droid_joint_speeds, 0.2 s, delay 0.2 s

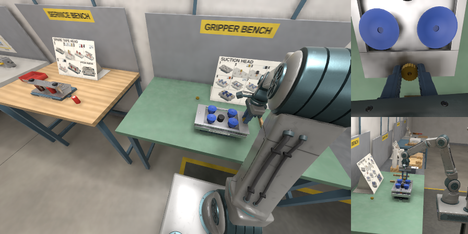R joints -11 14 -28 110 8 57 -113, 485 -94 108, 0 0 -100, 100 6 0, 25. Torso joints 400. Base. Head 14 49. Camera -1 170 589, 64 16 -75, 25 -97 0

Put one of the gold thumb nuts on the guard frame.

[-0.30, 0.05, -0.36, 0.00, 0.13, 0.02, 1.05, 0.86, 0.000, 0.000, 0.000, 0.00, 0.00, 0.00]
